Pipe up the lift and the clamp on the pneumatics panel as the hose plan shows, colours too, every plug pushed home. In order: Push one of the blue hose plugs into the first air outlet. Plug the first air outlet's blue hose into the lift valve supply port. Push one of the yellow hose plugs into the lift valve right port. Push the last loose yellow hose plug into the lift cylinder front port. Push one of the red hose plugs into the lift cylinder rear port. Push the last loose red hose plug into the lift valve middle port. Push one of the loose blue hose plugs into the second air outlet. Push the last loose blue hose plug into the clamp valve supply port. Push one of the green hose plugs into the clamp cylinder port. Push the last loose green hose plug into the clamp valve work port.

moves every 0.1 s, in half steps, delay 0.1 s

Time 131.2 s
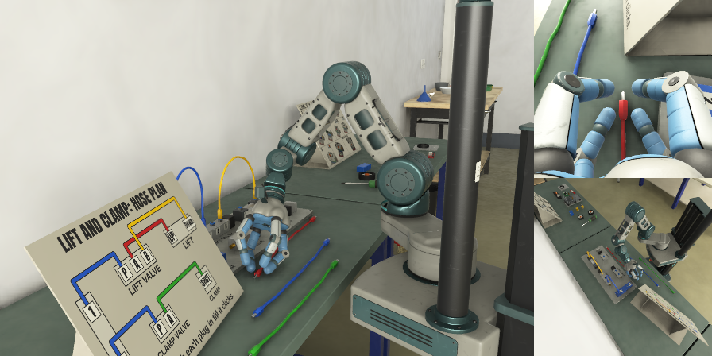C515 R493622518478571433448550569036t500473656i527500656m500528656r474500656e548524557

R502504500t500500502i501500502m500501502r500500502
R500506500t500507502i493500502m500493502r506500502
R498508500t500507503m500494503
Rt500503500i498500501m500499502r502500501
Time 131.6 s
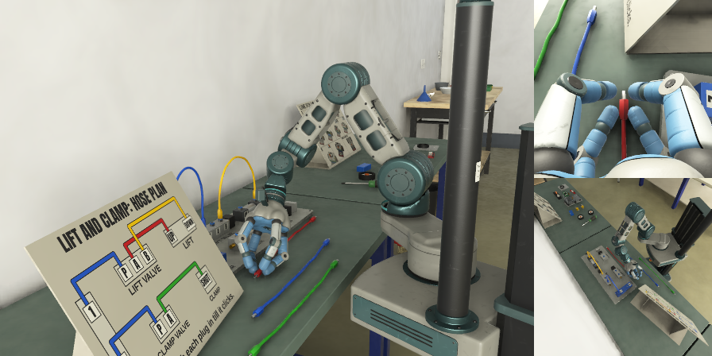C515 R493624518478571433448550569022t500478657i521500657m500520656r481500656e547525557

Rt500503500i497500500m500498501r502500501
Rt500507497i491500496m500491496r510500496
Rt500516492i478500488m500479488r522500488
Rt500522486i468500478m500467478r533500477
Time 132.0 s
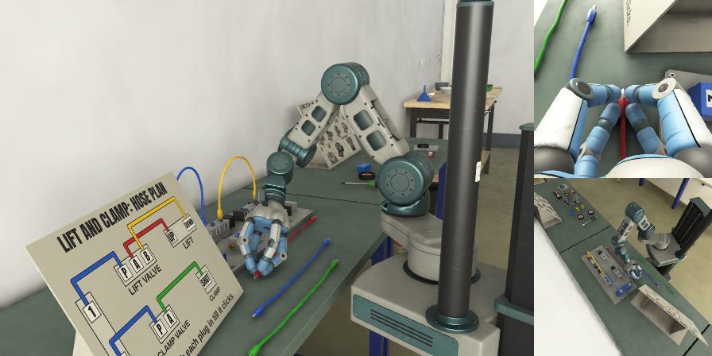C515 R493624518478571433448550569010t500488655i511500654m500517657r484500657e547525557

Rt500519487i472500479m500465475r535500474
Rt500517489i475500481m500466476r534500475
Rm500469478r531500478
Rr532500477
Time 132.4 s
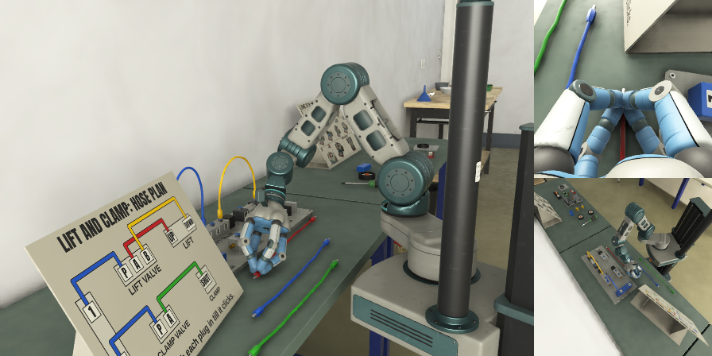C515 R493624518478571433448550569004t500491653i508500652m500514655r487500655e547525557

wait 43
R500502500
R500498500
R500486498
R500470498
R500462500
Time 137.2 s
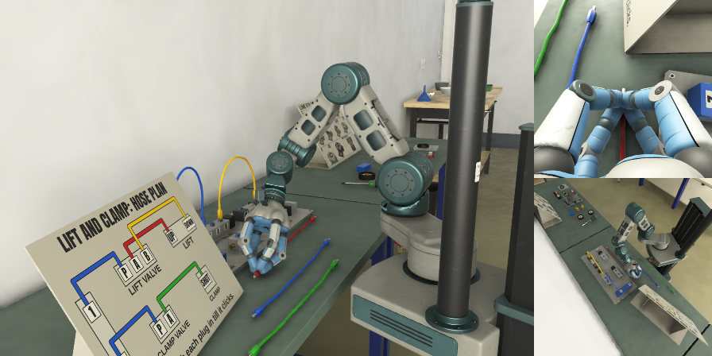C515 R493623518478571433448550569004t500491653i508500652m500514655r487500655e548524556

R500466500
R500478500
R500490498
hold
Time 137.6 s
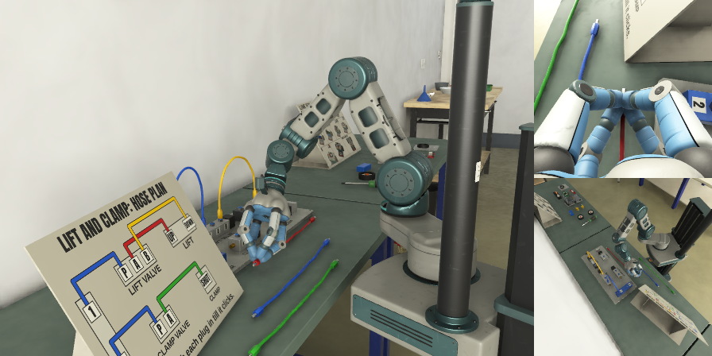C515 R493616518478571433448550570004t500491653i508500652m500514655r487500655e552521554

hold
hold
hold
hold
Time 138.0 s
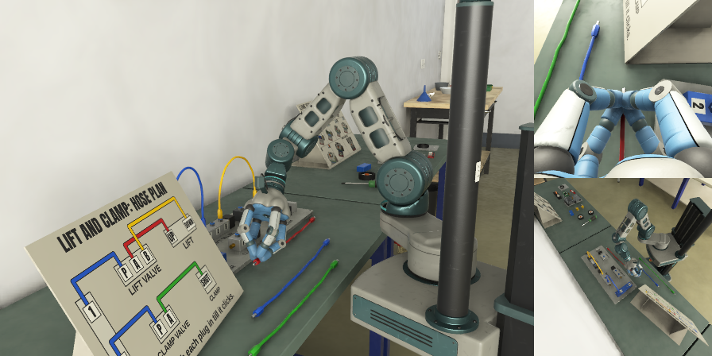C515 R493616518478571433448550569004t500491653i508500652m500513655r487500655e552521554

R497496506506498501500
R492492511512498504500
R490488515519496505500
R489486523527494506500
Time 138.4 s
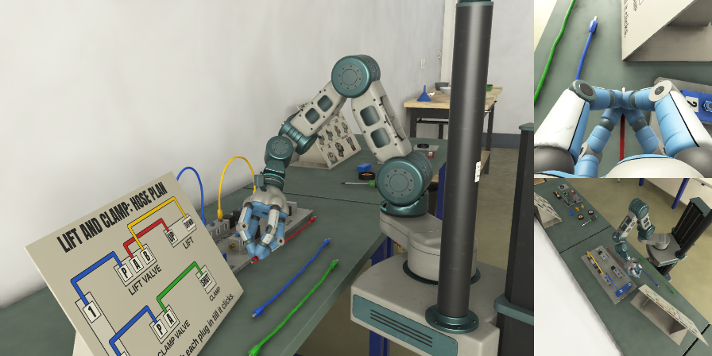C515 R492615519478574437447545572003t500491653i508500652m500513655r487500655e553520553

R483482530537494508500
R481476534545492511500
R479472535549492511500
R478472539551492512500
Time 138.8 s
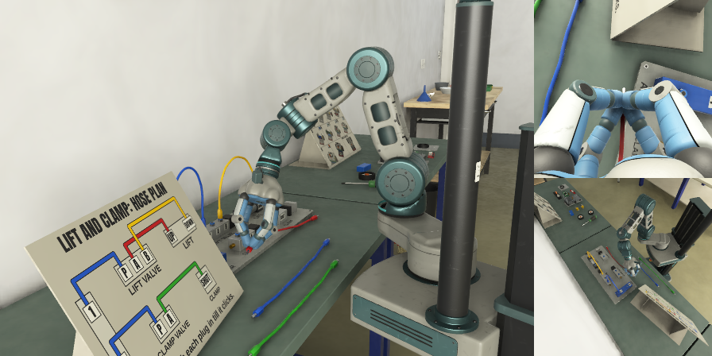C515 R488611527475588459440519578003t500491653i508500652m500513655r487500655e560516546

R477474545553490512500
R478476551553488510500
R481476562551484510500
R485478573551482508500
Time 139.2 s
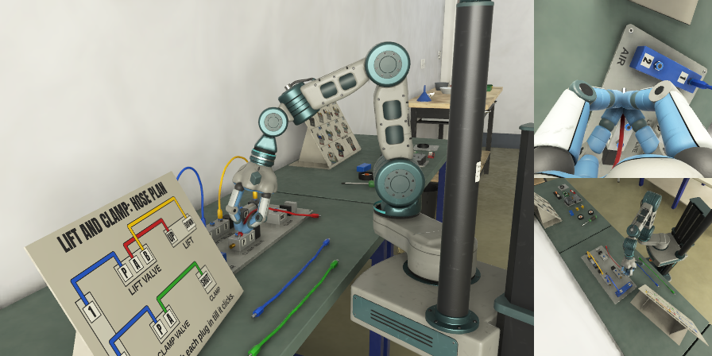C515 R483605540469595494432482571003t500491653i508500652m500513655r487500655e568513538

R491480588550478503500
R493482600548476501500
R498488609548476501500
R503498612546478501500
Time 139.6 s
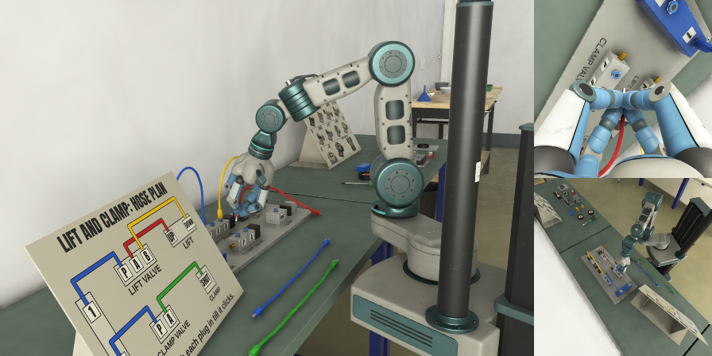C515 R481601561465591521422459548003t500491653i508500652m500513655r487500655e569513538

R507510612546484501500
R510522611546490503500
R511528603544498503500
R508526594542506502500
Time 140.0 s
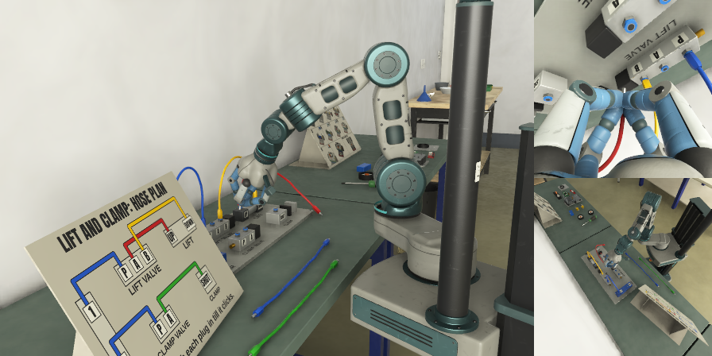C515 R482605585461580546420446526004t500491653i508500652m500513655r487500655e565514539

R500516581540510500500
R494508568537514495500
R488500551529516492500e428524497
R483496536523516493500
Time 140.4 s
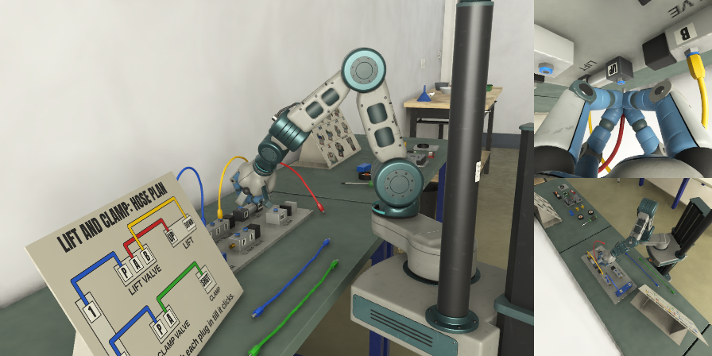C515 R481606600468566568420443519004t500491653i508500652m500513655r487500655e551517539

R484496524517514492500
R486498512511510494500
R491506505
R498510502
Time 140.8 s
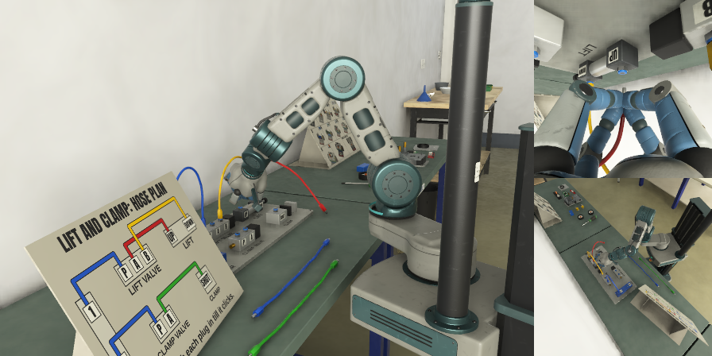C515 R479606604476562575420444520004t500491653i508500652m500514655r487500655e542520538

R500508500
hold
hold
hold
hold
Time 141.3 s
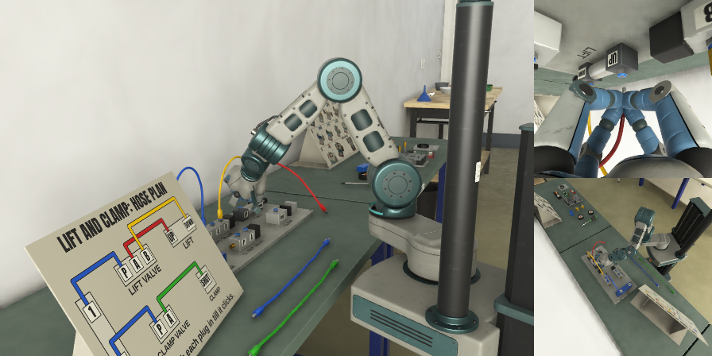C515 R479607604476561575420444520004t500491653i508500652m500514655r487500655e541521538

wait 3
R502512500505500497500
R502522500511500496500
R500524498511500496500
R500520498507500497500
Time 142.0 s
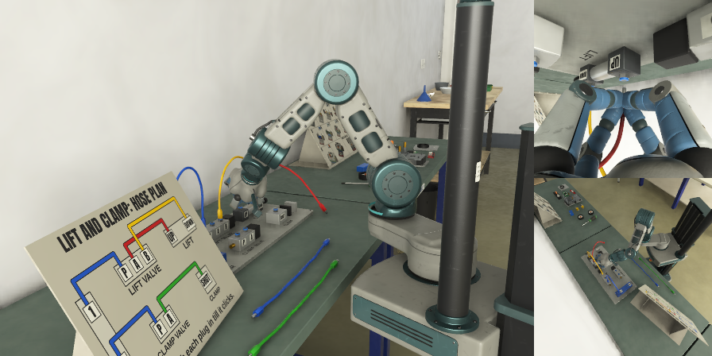C515 R479609604477559577419445518004t500491653i508500652m500514655r487500655e538522537

R502518500
R502514500
R500510500
hold
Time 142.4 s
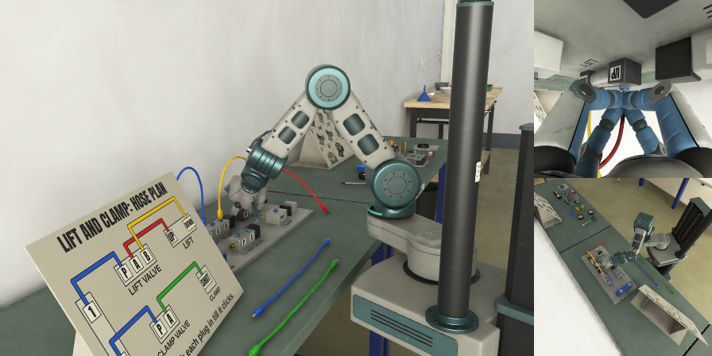C515 R479612604477557579418445516004t500491653i508500652m500514655r487500655e534524536

hold
hold
hold
hold
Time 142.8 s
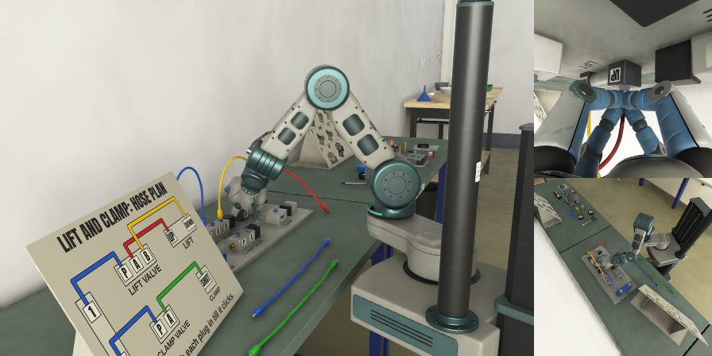C515 R479613604478557579418445516004t500491653i508500652m500514655r487500655e534525536

R502502502485500494500
R502500502471500490500
R502498502467500491500
R500500498467500489500
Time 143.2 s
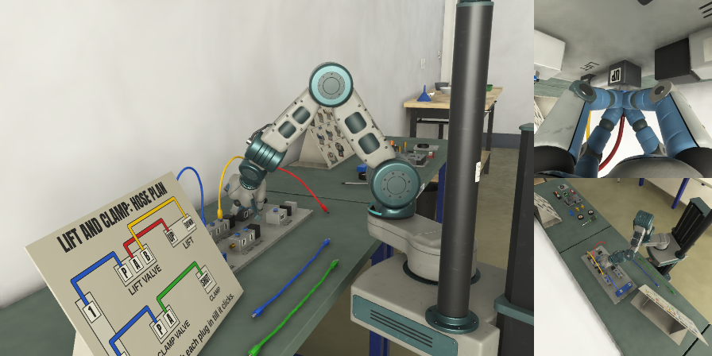C515 R479613604480567571416451523004t500491653i508500652m500514655r487500655e539522540

R500502498465500489500
R500504498467498489500m500468477
R502506498479498493500
R503508496
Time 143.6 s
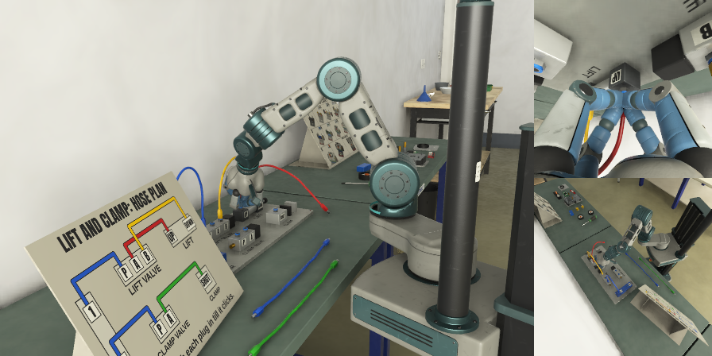C515 R479612604485581557413461532005t500491653i508500652m500514656r487500656e542521544

hold
hold
hold
hold
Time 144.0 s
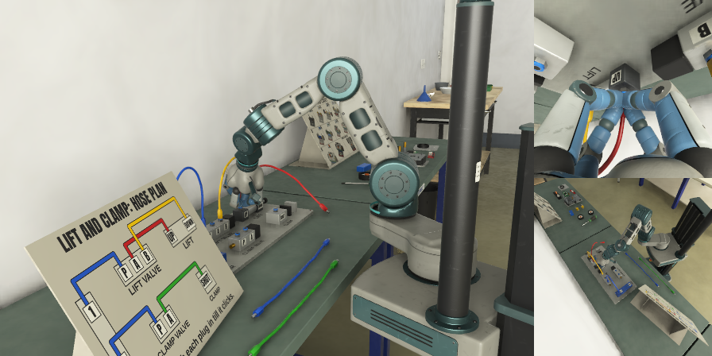C515 R479612604485582555413462532005t500491653i508500652m500515656r487500656e543521544

R503514496
R503520496
R503526496
R500532498
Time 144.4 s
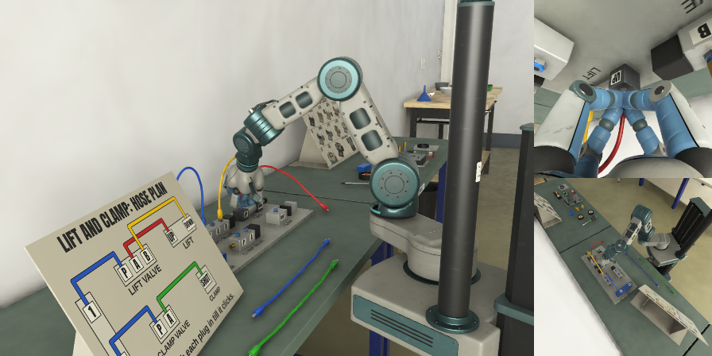C515 R479612604485582555413462532005t500491653i508500652m500515656r486500656e542521544

R502532498
R502532498
R502532498
hold
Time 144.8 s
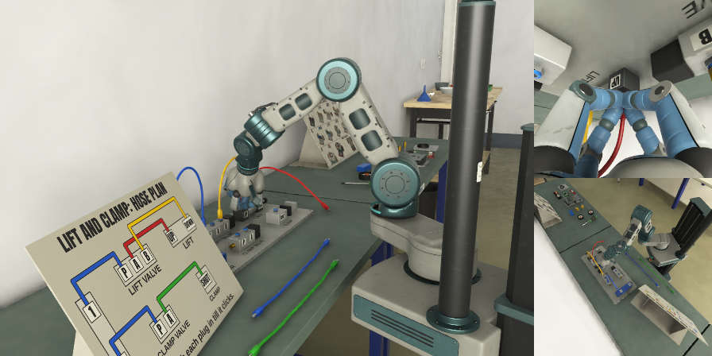C515 R479614604484581556414461532005t500491653i508500652m500514656r486500656e541521544

hold
hold
hold
hold
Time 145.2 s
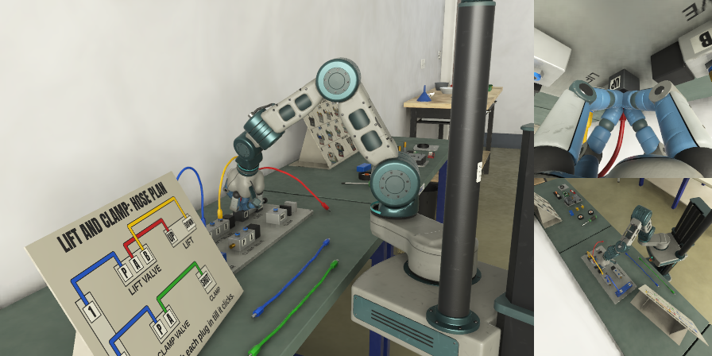C515 R479614604484581556414461532005t500491653i508500652m500514656r486500656e541521544

hold
hold
hold
hold
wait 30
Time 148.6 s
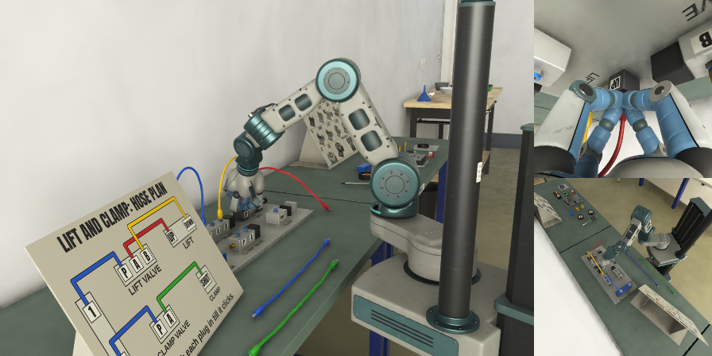C515 R479614604484581556413461532005t500491653i508500652m500514656r486500656e541521544

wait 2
R502512500t500513492i479500485m500471480r529500480
R502498500t500503498i492500495m500485491r515500491
R502496500t500485503i515500504m500508500r491500500
R502494498t500486504i516500505m500509502r490500502
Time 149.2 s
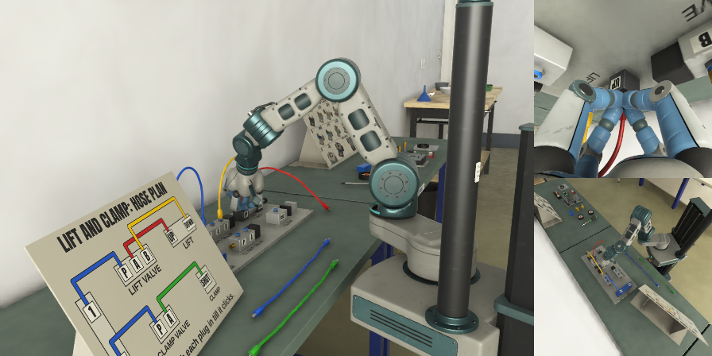C515 R479614603486583554413464532009t500488654i510500653m500515656r486500656e542521544

R503490490t500481504i524500505m500521502r478500502
R505484479t500486502m500521502r478500502
R510476463m500513501r488500501
R515472456m500503500r497500500
